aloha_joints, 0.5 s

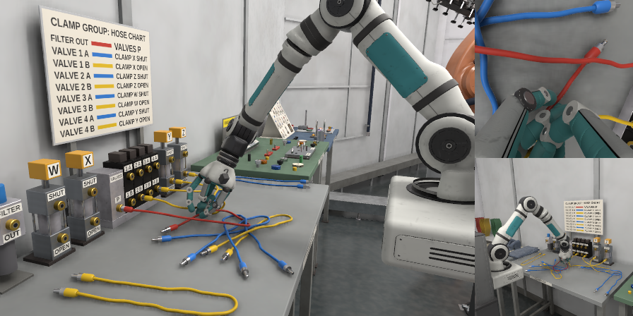R joints 11 34 109 51 32 -30, 637 -8 30, 32 36 -88, 89 -42 15, 14, tips 0 -9 146, -20 7 93, 16 21 146, -1 10 146, 12 4 124. Torso joints 670. Base. Camera 159 806 393, 40 -89 -22, -91 -41 1
[0.196, 0.588, 1.901, 0.886, 0.565, -0.532, 0.09, 0.000, -0.009, 0.146, -0.020, 0.007, 0.093, 0.016, 0.021, 0.146, -0.001, 0.010, 0.146, 0.012, 0.004, 0.124, 0.670, 0.000, 0.000, 0.000]

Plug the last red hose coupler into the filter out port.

[0.177, 0.593, 1.895, 0.905, 0.540, -0.503, 0.00, 0.000, -0.004, 0.144, -0.020, 0.007, 0.094, 0.016, 0.021, 0.146, -0.003, 0.003, 0.144, 0.013, 0.004, 0.124, 0.670, 0.000, 0.000, 0.000]
